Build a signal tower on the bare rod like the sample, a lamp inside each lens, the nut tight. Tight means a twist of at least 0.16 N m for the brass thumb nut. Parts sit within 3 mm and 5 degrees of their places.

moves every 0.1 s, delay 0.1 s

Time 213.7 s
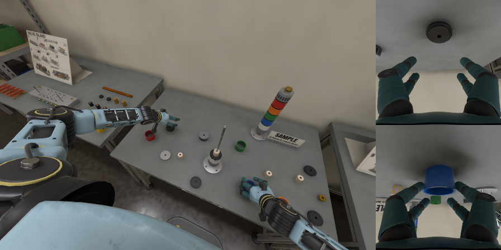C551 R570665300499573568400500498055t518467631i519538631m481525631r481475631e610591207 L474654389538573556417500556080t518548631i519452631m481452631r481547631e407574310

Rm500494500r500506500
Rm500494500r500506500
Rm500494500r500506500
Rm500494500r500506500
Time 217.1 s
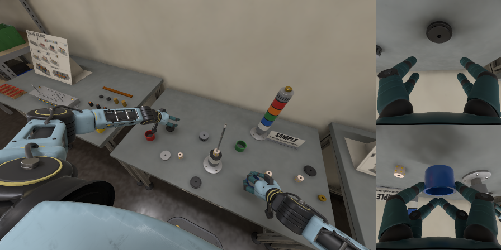C551 R569649301497573568400500496049t518469630i519535631m481505631r481495631e614584206 L474654389538573556417500556080t518548631i519452631m481452631r481547631e407574310

R493454515500495500500
R493454516500495500500
R493454515500495500500
R492454514500495500500
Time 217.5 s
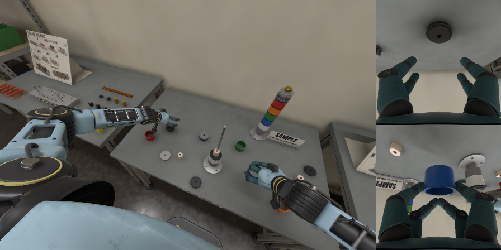C551 R566632307493574567401500490049t518469630i519535631m481505631r481495631e617579211 L474654389538573556417500556080t518548631i519452631m481452631r481547631e407574310

R492454513500495501500
R493454513500495501500
R493454513500495500500
R493454513501495500500e504486519
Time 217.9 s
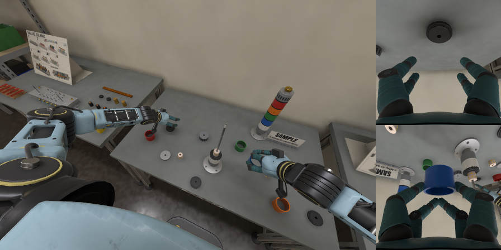C551 R564617311489574567401500484049t518469630i519535631m481505631r481495631e619575216 L474654389538573556417500556080t518548631i519452631m481452631r481547631e407574310

R493454514501495500500
R494454514500495500500
R493453515500495500500
R493452515500495500500
